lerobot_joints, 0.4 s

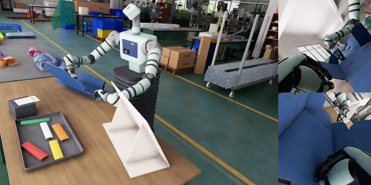R joints 42 28 -17 81 94 -97 -22, 540 -152 814, 3 0 -100, 23 97 0, 2, tips 13 31 103, 17 44 103, 3 46 104. L joints 49 41 -39 49 -62 87 52, 558 180 836, 7 -69 -72, -8 72 -69, 2, tips 13 -32 105, 18 -47 105, 4 -47 105. Torso joints 230. Base. Camera 1300 1231 1462, -68 -61 -40, -70 71 10
{"right_j1.pos": 42.0, "right_j2.pos": 28.3, "right_j3.pos": -17.1, "right_j4.pos": 81.3, "right_j5.pos": 94.4, "right_j6.pos": -97.0, "right_j7.pos": -22.4, "right_grip.pos": 2, "right_thumb_x.pos": 13.4, "right_thumb_y.pos": 30.8, "right_thumb_z.pos": 102.8, "right_index_x.pos": 17.4, "right_index_y.pos": 44.1, "right_index_z.pos": 103.5, "right_middle_x.pos": 3.4, "right_middle_y.pos": 45.9, "right_middle_z.pos": 103.8, "left_j1.pos": 48.8, "left_j2.pos": 40.8, "left_j3.pos": -38.7, "left_j4.pos": 49.3, "left_j5.pos": -62.3, "left_j6.pos": 87.3, "left_j7.pos": 51.5, "left_grip.pos": 2, "left_thumb_x.pos": 12.6, "left_thumb_y.pos": -32.3, "left_thumb_z.pos": 104.6, "left_index_x.pos": 18.3, "left_index_y.pos": -46.7, "left_index_z.pos": 104.9, "left_middle_x.pos": 3.8, "left_middle_y.pos": -46.5, "left_middle_z.pos": 105.1, "t1.pos": 229.7, "forward.pos": 0.0, "left.pos": 0.0, "turn_left.pos": 0.0}

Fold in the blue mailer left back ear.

{"right_j1.pos": 41.7, "right_j2.pos": 27.8, "right_j3.pos": -17.0, "right_j4.pos": 80.7, "right_j5.pos": 93.9, "right_j6.pos": -96.3, "right_j7.pos": -23.3, "right_grip.pos": 0, "right_thumb_x.pos": 14.5, "right_thumb_y.pos": 40.4, "right_thumb_z.pos": 99.9, "right_index_x.pos": 17.4, "right_index_y.pos": 38.8, "right_index_z.pos": 101.0, "right_middle_x.pos": 3.4, "right_middle_y.pos": 44.6, "right_middle_z.pos": 102.9, "left_j1.pos": 49.5, "left_j2.pos": 40.5, "left_j3.pos": -39.0, "left_j4.pos": 48.3, "left_j5.pos": -62.3, "left_j6.pos": 87.3, "left_j7.pos": 52.6, "left_grip.pos": 2, "left_thumb_x.pos": 12.8, "left_thumb_y.pos": -32.0, "left_thumb_z.pos": 104.5, "left_index_x.pos": 18.3, "left_index_y.pos": -46.7, "left_index_z.pos": 104.9, "left_middle_x.pos": 3.0, "left_middle_y.pos": -46.6, "left_middle_z.pos": 105.2, "t1.pos": 229.4, "forward.pos": 0.0, "left.pos": 0.0, "turn_left.pos": 0.0}
